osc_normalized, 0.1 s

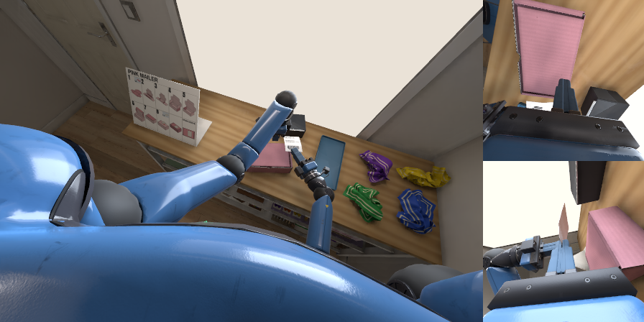R 549 -118 137, 81 59 -4, -4 0 -100, 0. L 597 -23 141, 0 0 -100, 98 18 0, 0. Camera 92 15 820, 45 11 -88, 24 -97 0

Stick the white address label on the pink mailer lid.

[-0.027, 0.011, -0.017, 0.000, 0.001, 0.018, 1.00, 0.000, 0.000, 0.000, 0.000, 0.000, 0.000, 1.00]
